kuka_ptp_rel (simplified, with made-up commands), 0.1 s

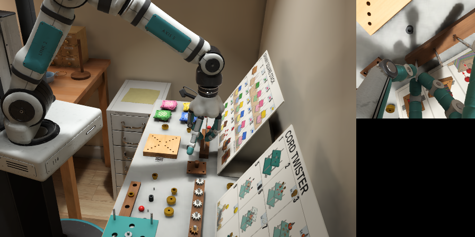R joints -24 20 104 0 55 12, 530 216 74, 0 0 -100, 98 22 0, 7, tips 0 -11 145, 112 -36 130, 7 10 145, -7 9 145, -112 -36 130. Torso joints 539. Base. Camera 748 -686 658, -28 82 -49, 94 34 3

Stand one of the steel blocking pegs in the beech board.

PTP_REL {A1 -0.04, A2 0.09, A3 -0.13, A4 0.00, A5 0.04, A6 0.04}
GRIP(13.6)
SET_ring({ring_x 0.2, ring_y -1.0, ring_z 0.2})
